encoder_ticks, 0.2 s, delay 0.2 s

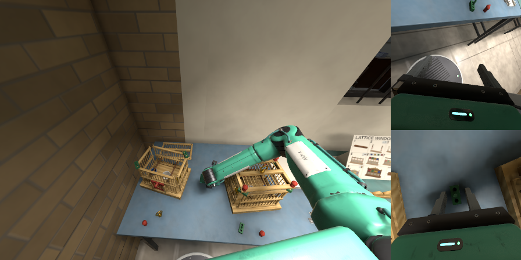R joints 74 28 -128 97 -139 56 -62, 534 -175 15, 32 -11 -94, -33 -94 0, 44. L joints -45 31 -43 132 4 -36 3, 113 15 88, 30 -66 -69, -70 -64 32, 110. Torso joints 770. Base. Head -10 40. Camera 136 -15 811, 75 -13 -65, -17 -98 0
2894,2362,594,3148,469,2683,1338,44,1537,2396,1555,3545,2095,1640,2077,110,770,0,0,2048,1934,2504

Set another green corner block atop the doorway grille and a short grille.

2894,2362,594,3148,470,2683,1337,0,1537,2396,1555,3545,2095,1640,2077,110,770,0,0,2048,1934,2505
